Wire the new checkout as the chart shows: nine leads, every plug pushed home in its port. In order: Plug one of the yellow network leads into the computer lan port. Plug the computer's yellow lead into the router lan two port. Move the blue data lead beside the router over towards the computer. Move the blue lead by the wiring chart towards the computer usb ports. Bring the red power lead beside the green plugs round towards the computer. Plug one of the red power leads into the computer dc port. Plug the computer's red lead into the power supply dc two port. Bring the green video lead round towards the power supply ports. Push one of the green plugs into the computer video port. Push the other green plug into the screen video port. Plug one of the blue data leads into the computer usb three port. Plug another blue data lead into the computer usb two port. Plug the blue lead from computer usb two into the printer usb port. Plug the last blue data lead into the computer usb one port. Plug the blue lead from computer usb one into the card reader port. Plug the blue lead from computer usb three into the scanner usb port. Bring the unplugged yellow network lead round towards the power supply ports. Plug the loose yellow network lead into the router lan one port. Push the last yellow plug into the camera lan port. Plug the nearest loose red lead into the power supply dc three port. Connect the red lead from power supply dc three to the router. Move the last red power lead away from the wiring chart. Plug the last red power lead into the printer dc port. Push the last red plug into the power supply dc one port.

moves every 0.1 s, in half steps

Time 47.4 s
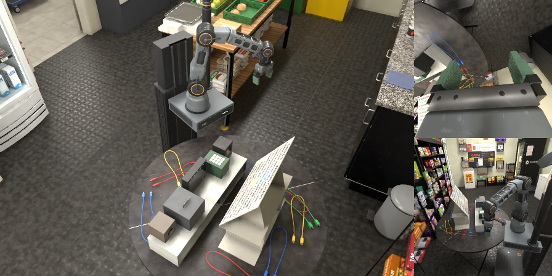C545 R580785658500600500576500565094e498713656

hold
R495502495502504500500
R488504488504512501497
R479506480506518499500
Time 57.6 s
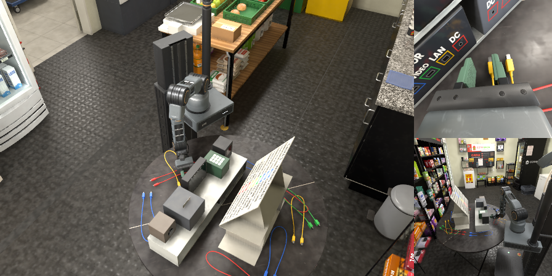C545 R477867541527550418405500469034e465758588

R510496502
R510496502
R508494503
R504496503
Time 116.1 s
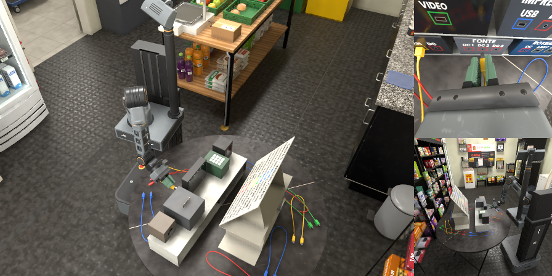C545 R458848516570548447454474415012e418742563

R460500485500510500500 B501500524
R462500486500510500500 B501500524
R461500488500510500500 B502500525
R461500488500510500500 B502500525
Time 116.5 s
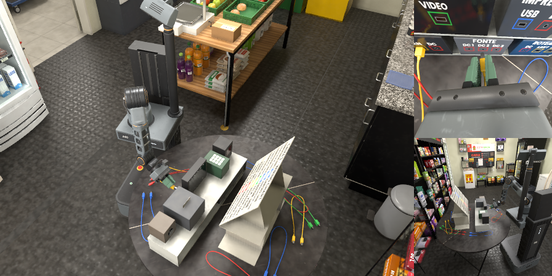C545 R458848516570548447454474415012e419742562

R462500486500510500500 B501500525
R459498487500510500500 B501500525
R459500487500510500500 B502500525
R460500485500510500500 B502500525
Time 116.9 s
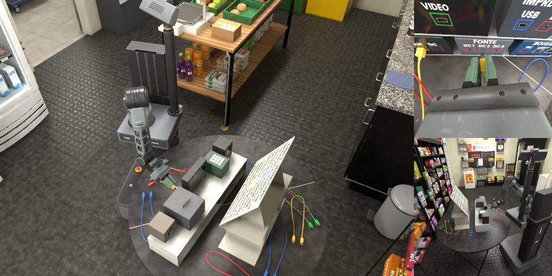C545 R458848516570548447454474415012e419741561

R460500485500510500500 B501500525
R459500487500510502500 B501500524
R459500487500510502500 B501500524
R462500486500510500500 B502500524
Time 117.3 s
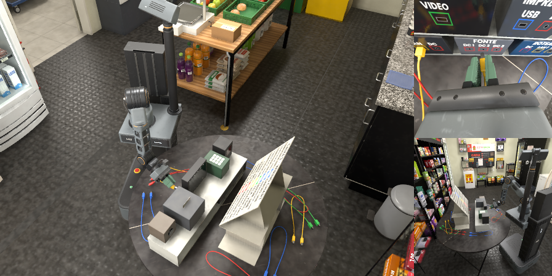C545 R458848516570548447454474415012e419741561

R461500488500510500500 B502500524
R461502488500510500500 B501500524
R461500488500510500500 B501500524
R463500488500508500500 B502500523
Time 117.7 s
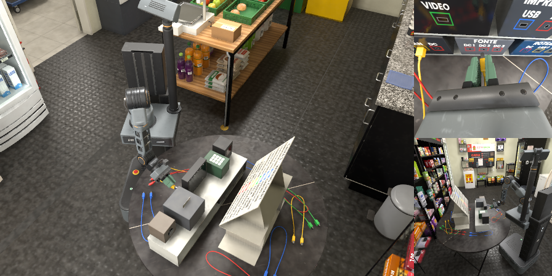C545 R458848517570548447454474415012e420741560

R464500486500508500500 B502500523
R462500486500510500500 B501500523
R463498488500510500500 B501500523
R463498488500508500500 B501500522
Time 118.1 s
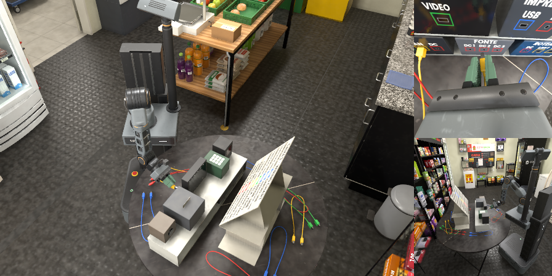C545 R459848517570548447454474415012e420741559

R464500486500508500500 B501500521
R463500488500510500500 B501500521
R465500488500510500500 B502500521
R466500486500508500500 B502500521
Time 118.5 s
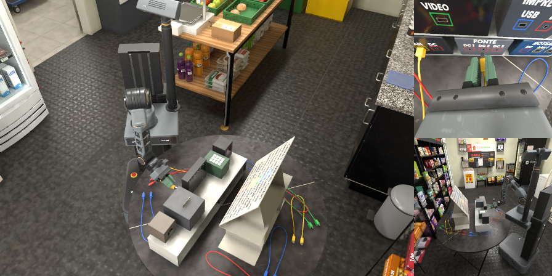C545 R458848516570548447454474415012e420741559

R467500489500508500500 B501500520
R467500491500508500500 B501500520
R467500489500508500500 B501500519
R470502487500508500500 B501500519
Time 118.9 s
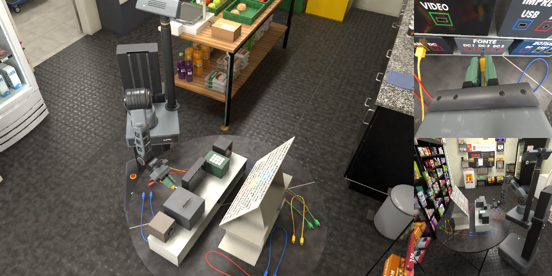C545 R458848516570548447454474415012e421741558

R469500489500508500500 B501500518
R469500491500508502500 B501500518
R469500491500508502500 B501500517
R473500490500506500500 B501500517
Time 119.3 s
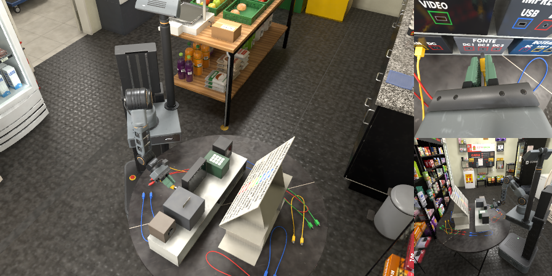C545 R458848516570548447454474415012e421741558

R473500490500506500500 B501500516
R473500490500506500500 B501500516
R473498492500506500500 B501500515
R475500492500506500500 B501500514
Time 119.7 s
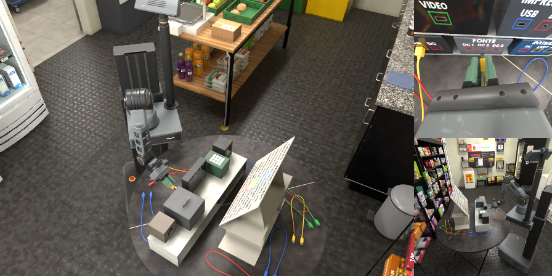C545 R458848516570548447454474415012e421740557

R477500492500506500500 B501500513
R477500490500506500500 B501500513
R479500493500506500500 B501500513
R479500493500506500500 B500500512
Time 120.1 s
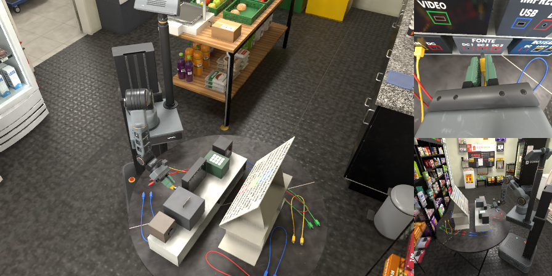C545 R457848516570548447454474415012e421741557

R479500493500506500500 B500500511
R481498493500504500500 B501500510
R483500493500504500500 B501500510
R483500493500504500500 B501500509
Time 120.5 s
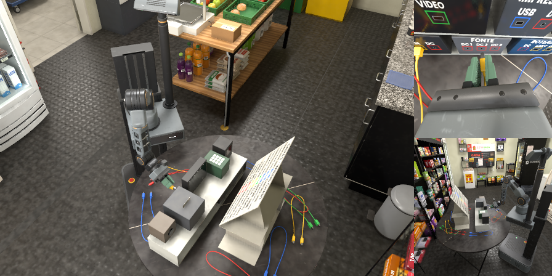C545 R457848516570548447453474416012e421740557

R485500495500504500500 B500500509
R486500496500504500500 B500500508
R486500496500504500500 B500500507
R487500494 B501500506
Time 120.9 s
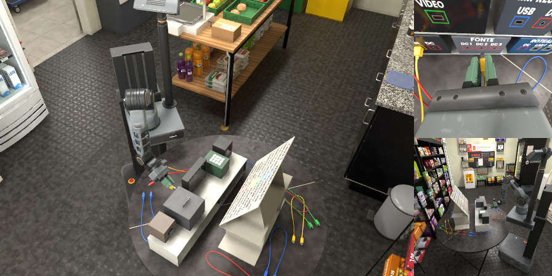C545 R456848516569548446453474416012e420740557

R488500496500502500500 B501500506
R490500496 B500500505
R490500496500504500500 B500500504
R490500496 B500500503
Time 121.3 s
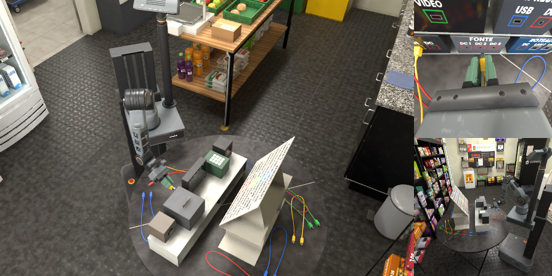C545 R456848515569548446452474416012e420741557

R494500497 B500500503
R496498499
R494498499500502500500
R494500497
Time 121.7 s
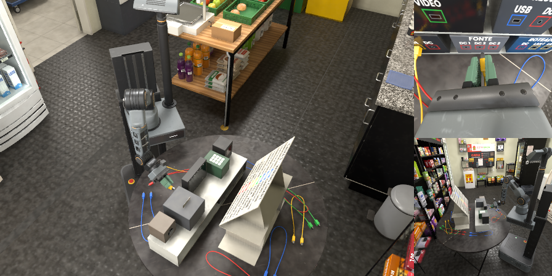C545 R455848515569548446452474416012e420740557

R496500497
hold
hold
hold
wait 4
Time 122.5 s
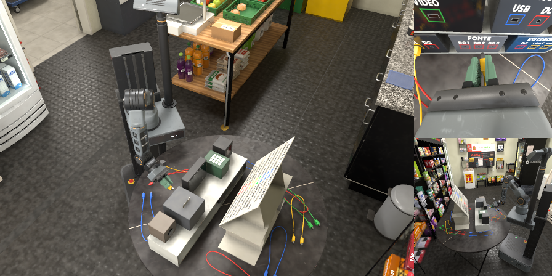C545 R455848515569548445452474416012e419740557

R492502487493500505500
R484504471484500512500
R476506460477500515500
R473506455475500518500
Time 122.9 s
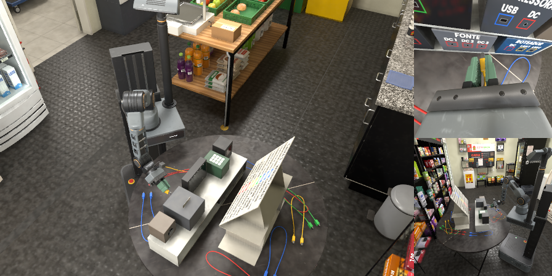C545 R451849508565546439455459421012e418742555

R473506453472500520500
R473506453472500520500
R471506451473500518500
R471504451471500518500
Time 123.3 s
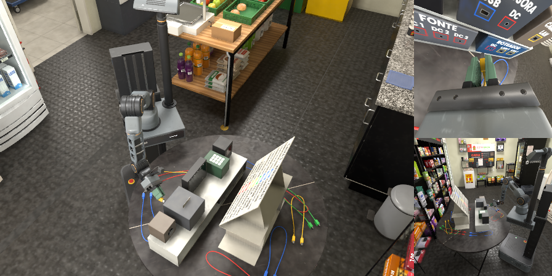C545 R445850497558542430463437432012e416746552

R471504453470500520500
R473504453472502520500
R475504451473502518500
R473506451473500518500
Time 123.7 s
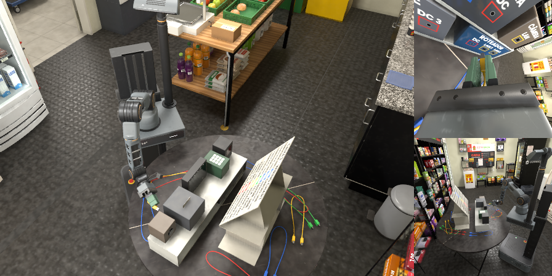C545 R439851487552534422474419447012e413752549

R475510451473500518500
R477512452470500520500
R481518454470500520500
R485522455473500518500
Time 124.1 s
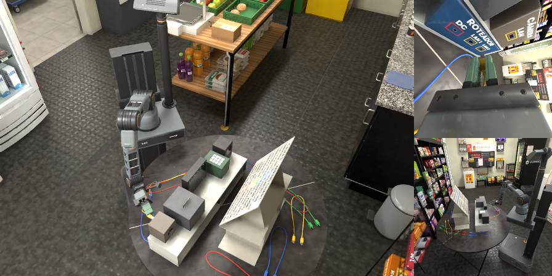C545 R434855476548523416487407467012e411761544

R491526456473498516500
R493528458471498516500
R496526463473498516500
R500524465478498513500
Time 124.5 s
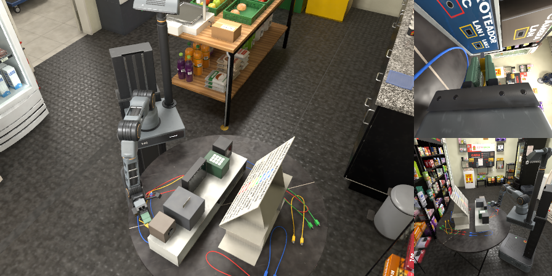C545 R432861467548511413499401487012e410774540

R509520471485500508500
R516516478491500505500
R516512486495500503500
R513508492496500501500
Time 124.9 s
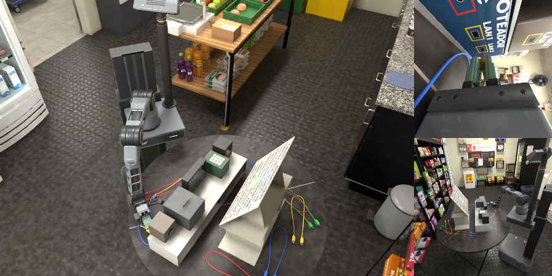C545 R435864462547507412503400493012e412782539

R509504495
hold
hold
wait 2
R502498498
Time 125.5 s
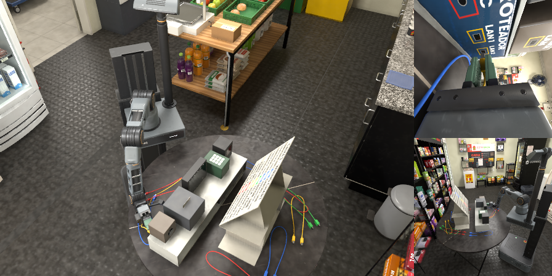C545 R436864462548507412503400494012e413783539

R505498495
R505498495498500502500
R505500497
R505500497
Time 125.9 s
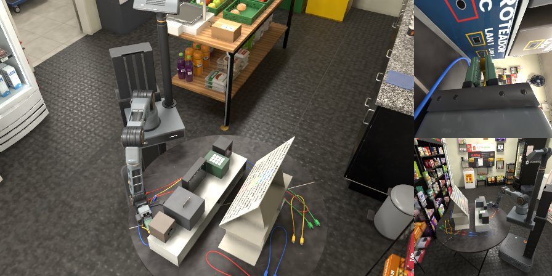C545 R437864461548506412504400495012e414783539

R505500497
R505500497498500500500
R507500495
R509500493498498500500
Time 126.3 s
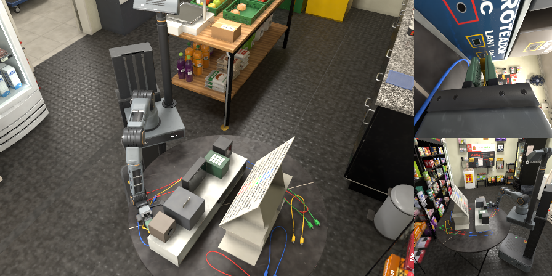C545 R438864461547505412503400496012e414784539

R511500494
R511500494
R511500494
R511500494
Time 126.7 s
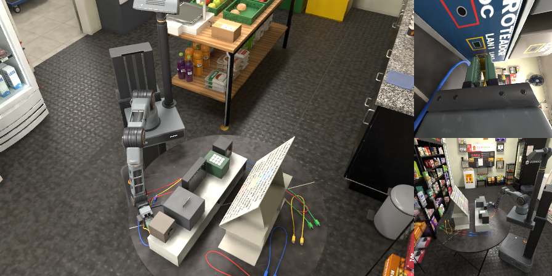C545 R439864460547505412503400496012e415784538

R513500492498498500500
R515500492
R516500490
R513500492500498500500
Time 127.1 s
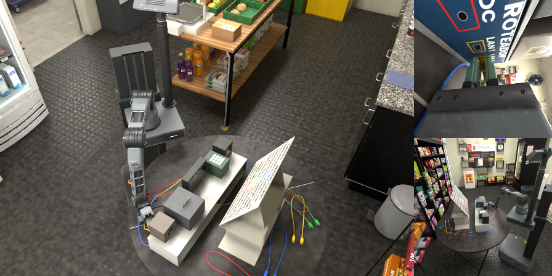C545 R440864460547504412503400497012e416785538

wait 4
R509500495
R507500497
R504498499
R502498498
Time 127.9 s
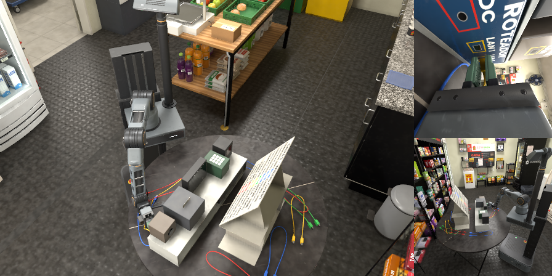C545 R440864460547504412503400497012e416785538

R502498500
R500500502
R498500502
R497500504
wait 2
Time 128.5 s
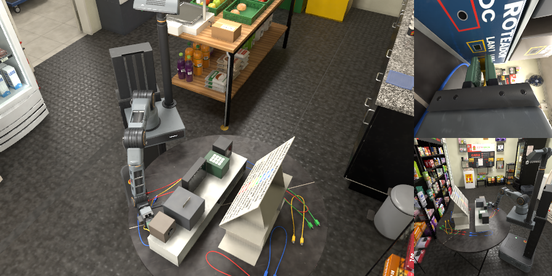C545 R440864460548504412503400497012e415785538

hold
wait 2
R498500502500500500515
R498500502498500500510
hold
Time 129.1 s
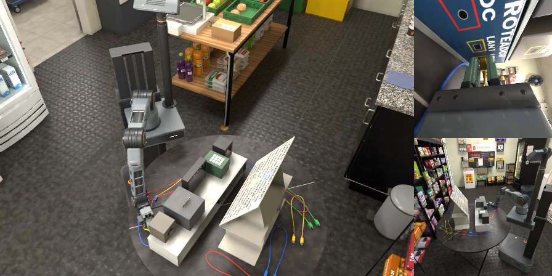C545 R439864460548503412503400498021e415785538

hold
hold
R502500500
hold
R502500500
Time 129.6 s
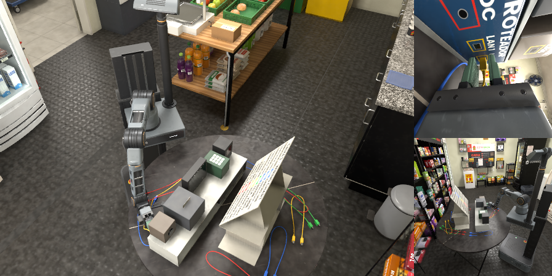C545 R439864460548503412503400498022e415785538

hold
hold
hold
R500498512
R500496524502500500500
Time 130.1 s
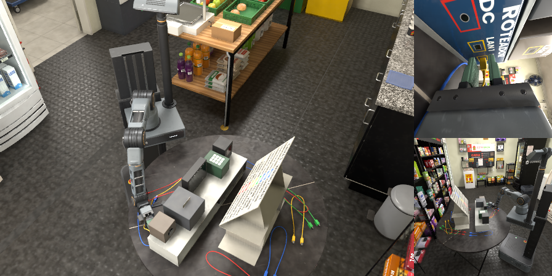C545 R440864462548503412503400498022e415785538

R495486532507502497500
R491474533511504492505
R486460524518504487500
R481450515525506484503
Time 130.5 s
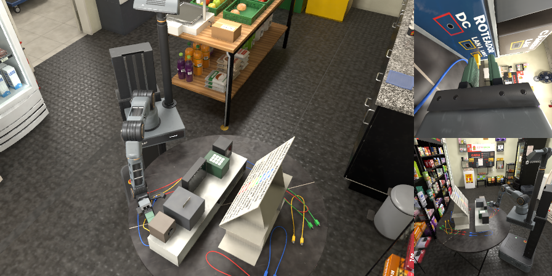C545 R437857468546510412495401486022e415774540

R478442511529506482500
R478442511529506482500
R480448509528498492500
R482458509524488504500
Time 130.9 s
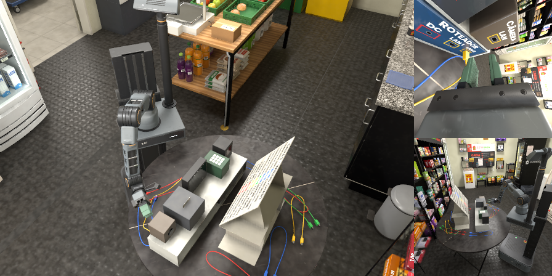C545 R433845470547525415487407466025e412757546

R483476507514482516500
R489492504504478523503
R493500503502476525500
R493500503502476527500
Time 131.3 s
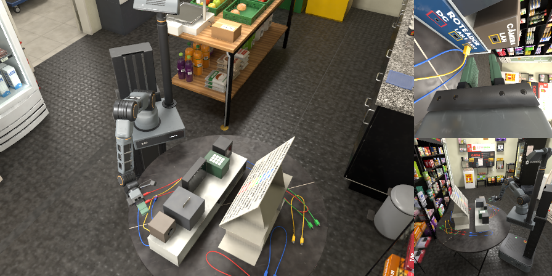C545 R430843472555537425509408461025e408751550

R491500503500476526500
R491502505500476524504
R491502505502476525500
R491502503502476525500
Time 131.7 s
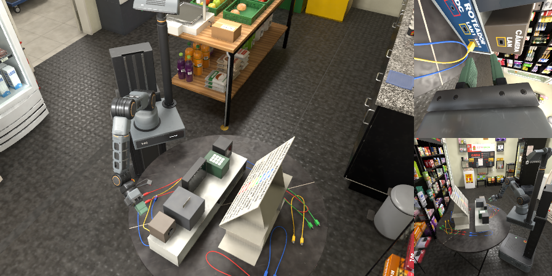C545 R428844472559549436534413464029e406749551

R491502503502476527500
R491502505502476527500
R489500504500476524500
R489500504500476524505
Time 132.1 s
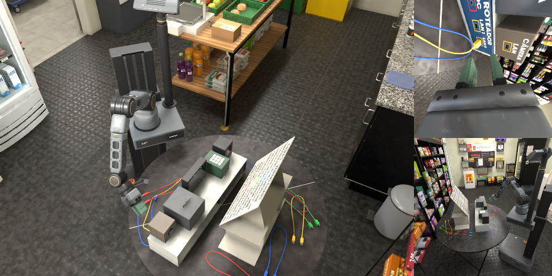C545 R426844473559561447556422472029e405747552

R489502502502476525500
R491502503502476525500
R489502502502476527500
R488500502500476526503
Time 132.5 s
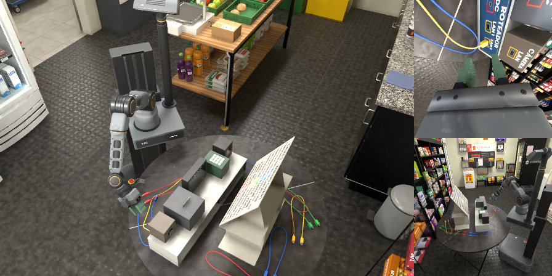C545 R424844474554573459575435484034e405747552

R487500504500476524500
R489502504502478525500
R489502504502478527500
R488500502500476526500
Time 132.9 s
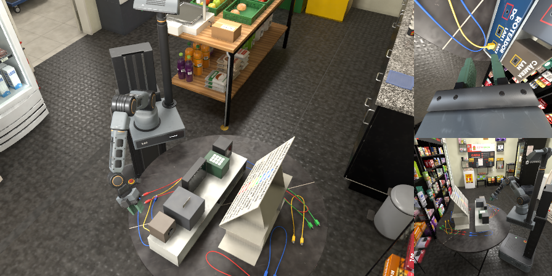C545 R421845475545583469588452498032e406746553

R488502502502476525500
R488502502502476525500
R489500504502476527500
R487498504500476526500
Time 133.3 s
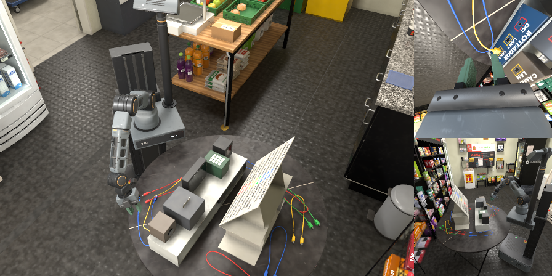C545 R418845475533592477594470515032e408746553

R487500504500476524505
R488502502502478525503
R488500502502478525500
R489498502500478522500
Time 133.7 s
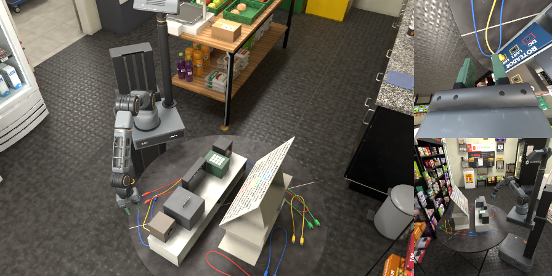C545 R415845476519597483594487532035e410746552

R490498500501482520500
R492500501501484518500
R494500501500488514500
R496500501501492508500
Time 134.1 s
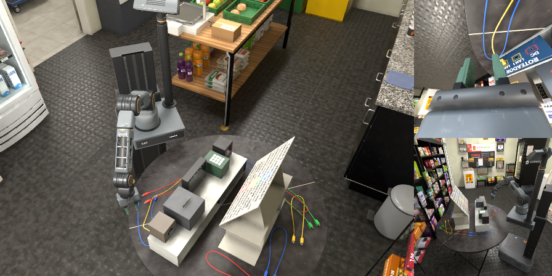C545 R414845476509598484591498542035e412746553

R498500500501496504500
R500500500500498502500
hold
hold
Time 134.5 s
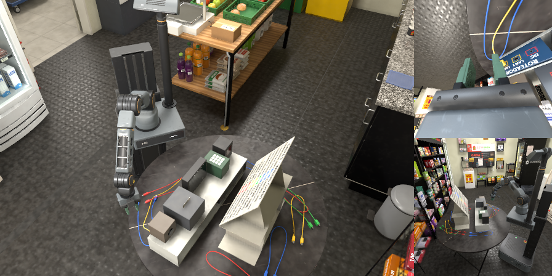C545 R414845476508599485590500543035e412746553

hold
R504510486500498500500
R510520475498496500497
R516528466496496497507
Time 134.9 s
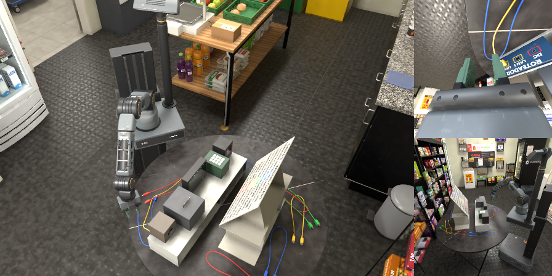C545 R415848473508598484589500545035e413749551

R518530462496496497505
R517532458496494497500
R518534454494494497505
R517534456494494497500
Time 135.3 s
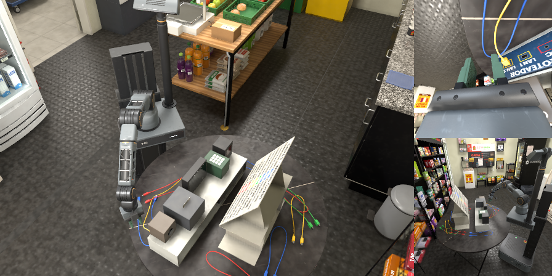C545 R419855463511598482587499549029e414760545

R517534458496494499490
R517532458496494499500
R519534460494496497500
R518538464494496497500
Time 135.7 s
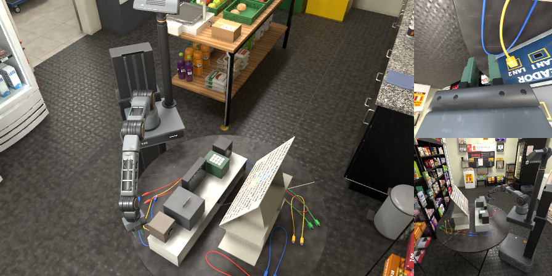C545 R423863454513597479585499552022e415774540

R515540470
R511542480498498500500
R508540489498498500496
R505534495
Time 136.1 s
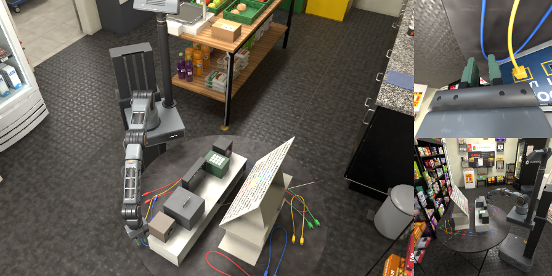C545 R425872450514597479584500554022e416788538

R505528497
R505520497500500500506
R502514498
R500508500
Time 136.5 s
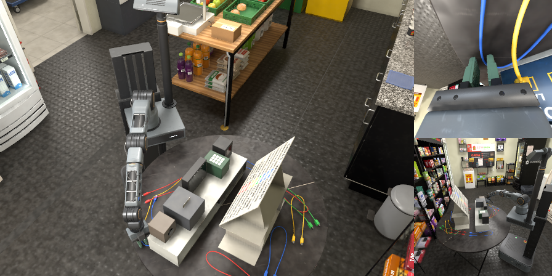C545 R426876450514597479584500554018e417794538

hold
R500500500
hold
hold
hold
R500500500500500500482
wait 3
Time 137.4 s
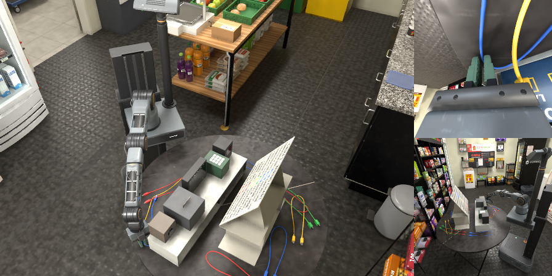C545 R426876450514597479584500554004e417794538

hold
hold
R502500500
hold
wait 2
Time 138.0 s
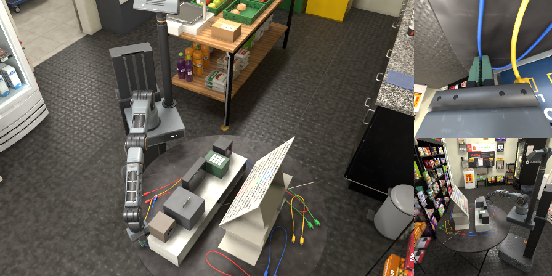C545 R426876450514597479584500554003e417794538

R488496496494502501500
R473492492488506502500
R457484489481510505500
R447478487477512506500
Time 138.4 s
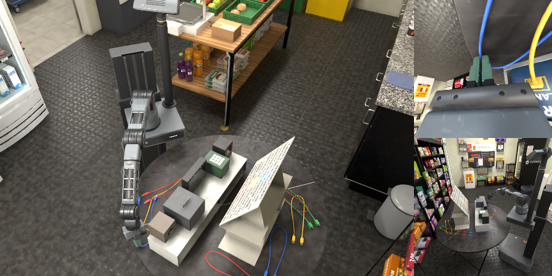C545 R419873448510594467587508549003e415787538

R441474486474514508500
R435474487476514508500
R433472491481512507500
R430470493485510506500
